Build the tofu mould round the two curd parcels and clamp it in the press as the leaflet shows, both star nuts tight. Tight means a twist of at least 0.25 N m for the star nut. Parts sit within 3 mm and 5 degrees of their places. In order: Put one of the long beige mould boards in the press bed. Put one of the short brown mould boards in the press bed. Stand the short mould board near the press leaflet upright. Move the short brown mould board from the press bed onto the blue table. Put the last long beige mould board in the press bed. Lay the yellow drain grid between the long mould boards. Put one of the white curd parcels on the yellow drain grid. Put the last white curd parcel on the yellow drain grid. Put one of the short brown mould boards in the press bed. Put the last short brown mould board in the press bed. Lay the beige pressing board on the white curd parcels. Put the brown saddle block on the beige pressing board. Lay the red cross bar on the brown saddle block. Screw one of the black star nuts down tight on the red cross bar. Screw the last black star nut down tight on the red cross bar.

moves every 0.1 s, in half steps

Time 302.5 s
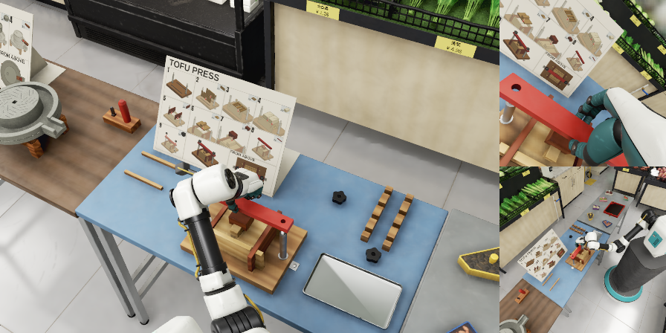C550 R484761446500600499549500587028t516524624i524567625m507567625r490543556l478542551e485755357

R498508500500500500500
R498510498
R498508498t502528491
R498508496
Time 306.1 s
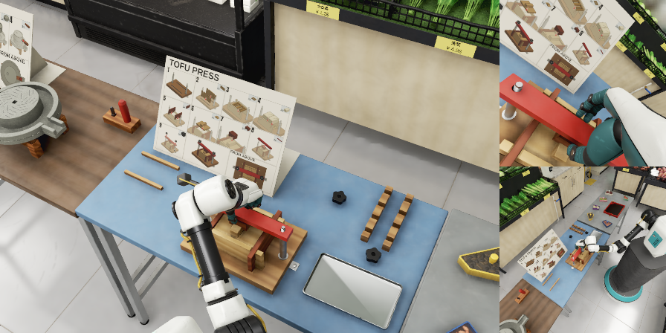C550 R484771445500600500549500587048t515514625i524577626m507578626r490542557l478541552e487758354

Rr500499504l501499504
Rl500500502
Rt500501500r500501504l500500502
R500490498m500499500
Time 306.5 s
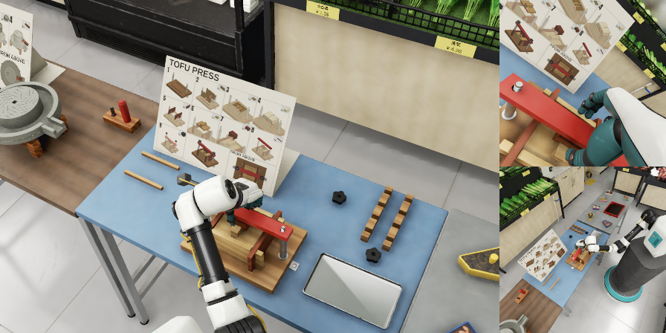C550 R484771445500600500549500587057t515511624i523582626m507583626r490541562l478540556e487758354

R502474498
R518460497500496500500r500500502l500500502
R546456494500492500500r500499501
R566464493500490500500
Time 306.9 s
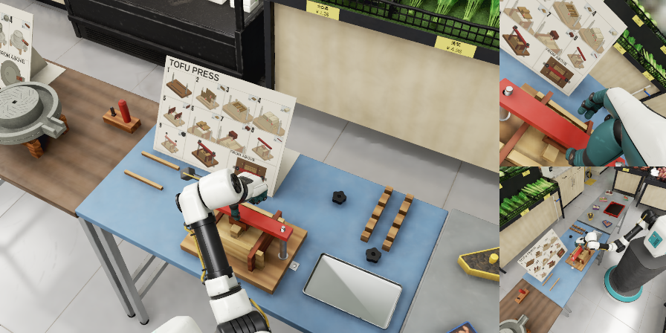C550 R488764445500600500547500588056t515511624i523582626m506582626r490541566l478540559e489757357

R568478493500490500500l501500501
R554490495500492500500
R536494496500494500500
R520498497
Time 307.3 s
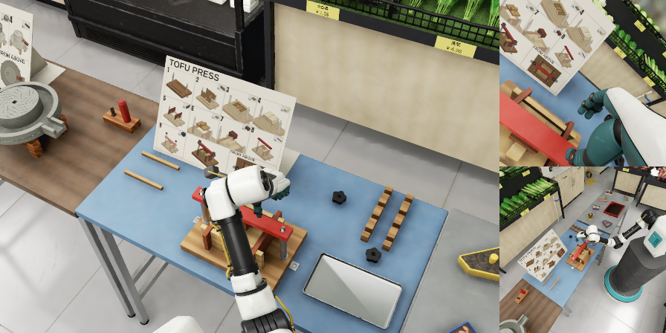C550 R500761444500600500541500591056t515511624i523582626m506582626r490540566l479540560e500759358

hold
hold
hold
B501501495
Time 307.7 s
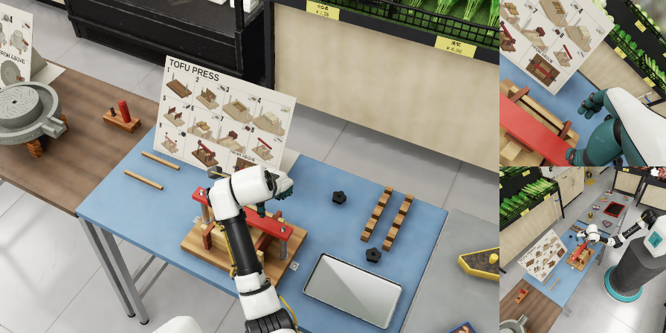C550 R502761444500600500541500591056t515511624i523582626m506582626r490540566l479540560e501760359

B506506481
B511511463
B515514451
B516514449
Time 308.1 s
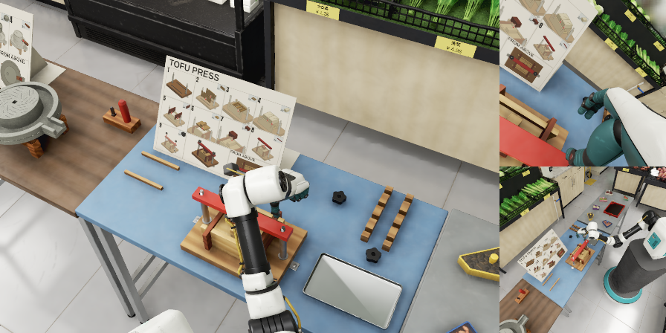C550 R513761443500600500551500586056t515511624i523582626m506582626r490540566l479540560e503759358

B513512458
B507507475
hold
hold
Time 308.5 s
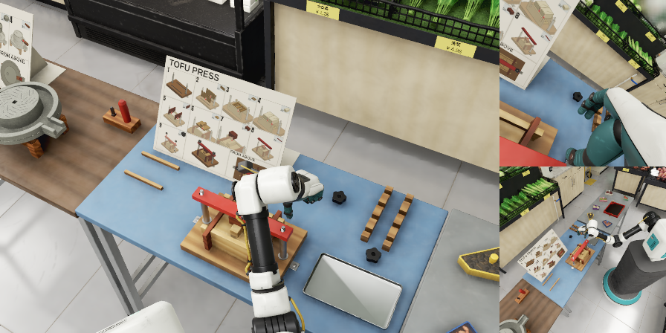C550 R519761442500600500556500583056t515511624i523582626m506582626r490540566l479540560e504760358

hold
hold
R500500498
R514504495500498500500
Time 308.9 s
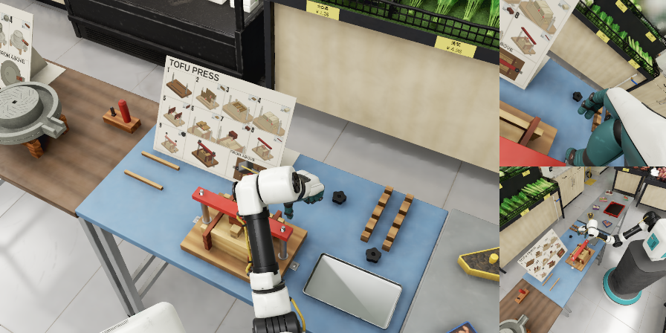C550 R520761442500600500556500583056t515511624i523582626m506582626r490540566l479540560e505760358

R535510490500494500500
R565518481500490500500
R591526474500486500500
R607532473500484500500
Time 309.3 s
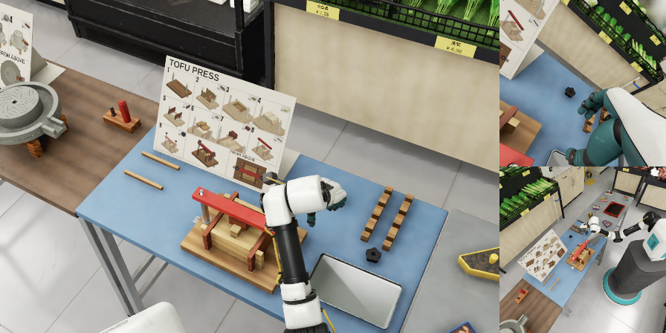C550 R535765438500600499549501587056t515511624i523582626m506582626r490540566l479540560e520762353

R607538475502482500500
R603546475502484500500
R597554475500484500500
R591566478500486500500
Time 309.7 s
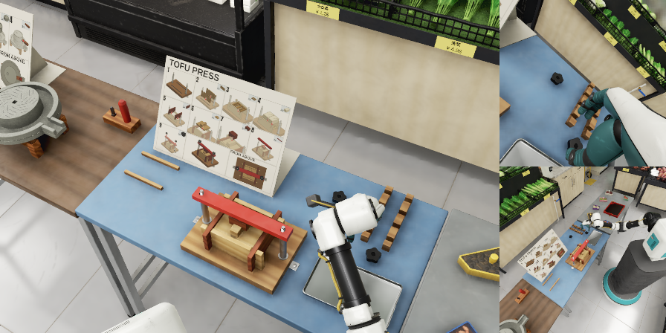C550 R557776434500600499538501592056t515511624i523582626m506582626r490540566l479540560e551759339

R581574482502488500500
R561580485502490500500
R539578488
R518564493500496500500
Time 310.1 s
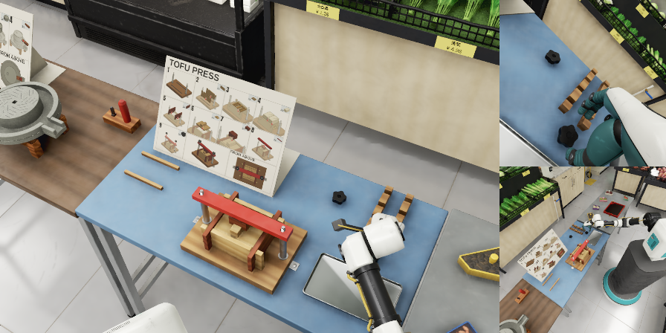C550 R568792431500600500533500594056t515511624i523582626m506582626r490540566l479540560e563755328

R504544498
R498522500
hold
R498500498
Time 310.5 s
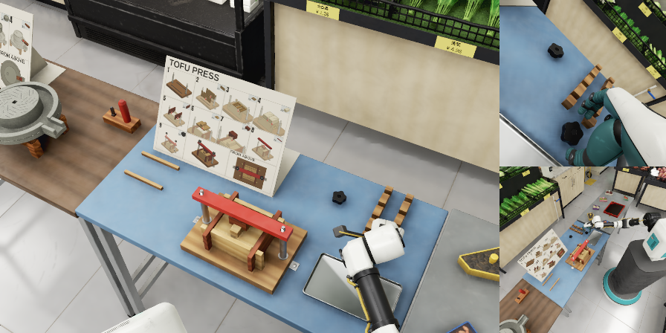C550 R569796431500600500532500595056t515511624i523582626m506582626r490540566l479540560e561756327

hold
R498502500
R500512500
R500522500
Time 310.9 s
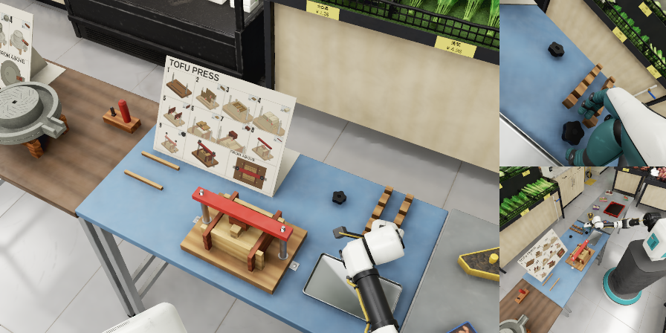C550 R569798431500600500532500595056t515511624i523582626m506582626r490540566l479540560e561757327

R500526498
R500520498
R498512498
hold
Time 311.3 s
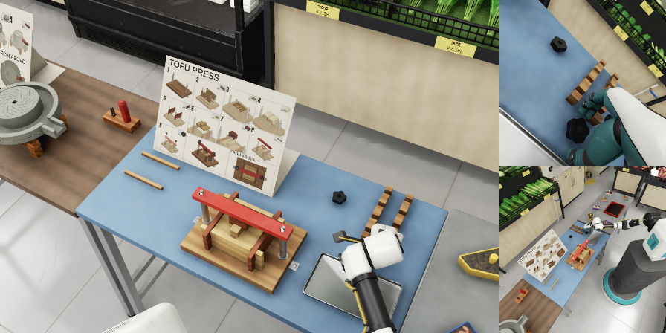C550 R569802431500600500532500595056t515511624i523582626m507582626r490540566l479540560e559758327

hold
hold
Rt500512500i500488500m500488500
hold
Rt500511500i500488500m500487500
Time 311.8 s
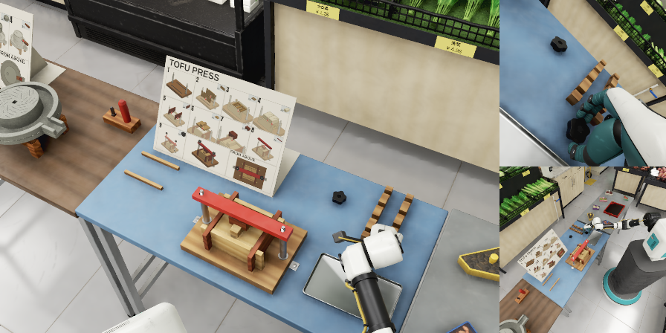C550 R569802431500600500532500595037t515520625i524572626m507572626r490540566l479540560e559758327

Rt500509500i500493500
Rt500503499i500496499m500497499
Rt501515497i499492498m499494497r500500498l500500498
Rt502525492i498487496m499489495r500500497
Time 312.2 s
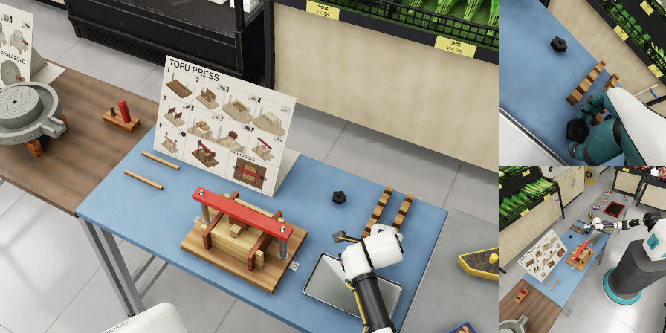C550 R569802431500600500532500595034t515521625i524570626m506569625r490540565l479540559e559758327

Rt503529491i498486496m499488495l501500497
Rt503530490i498484495m500486495r500500497
R500496500t502528491r500500497l501500498
R498484500t501520495i499487497m500489497l500500498
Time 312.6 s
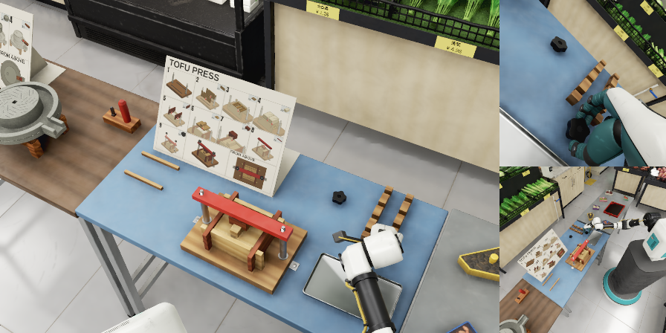C550 R569801431500600500532500595032t515522624i524570625m506569625r490540561l479540556e559758327

R496466500m500490497r500500497l500500498
R486440499500492500500l500500498
R470412499500478500500r500501497l500501498
R448400500500462500500t502522494l500501498
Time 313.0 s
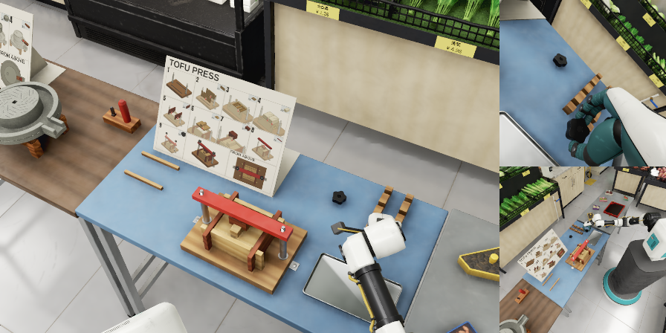C550 R566790431500600500525500597033t515522624i524570626m507569625r490540559l479540554e564754327

R428406499500450500500t502525493i498486497m499488496r500501498l500501498
R416420500500440500500t502528491i498485496m499487495
R412436500500436500500t502529491i498484496m499486495r499501499l500501499
R412446498500438502500l500501499
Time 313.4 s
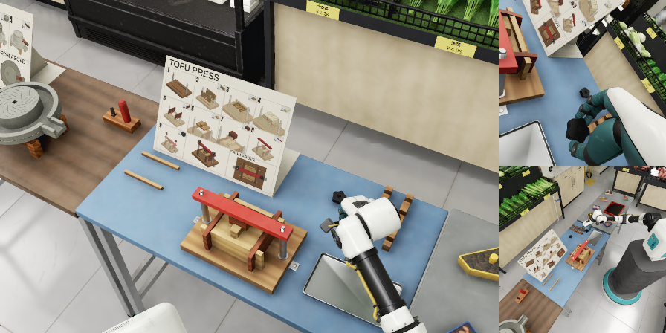C550 R548772431501600500480500598032t515522624i524570626m506569625r490541557l478541552e569748331

R412452498498438502500i498484495
R410458498498436500500r500501499
R410466500500436500500
R412470500500436502500t503526492i498486496m500489496r500501499
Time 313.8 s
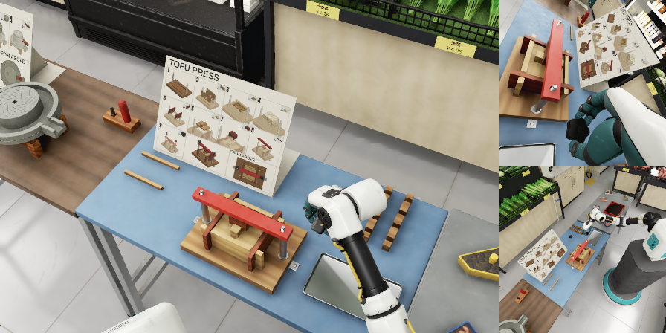C550 R530764430501600500439501580032t515522624i524569625m506568625r490542556l478542551e561750341

R414474500500438502500t503528492i498485496m500488496
R416476500500440502500t503529491i497484496m500487495
R424480500500446500500t502526492i498486496m499488496
R440488499500458500500t502522494i498488497m499490497
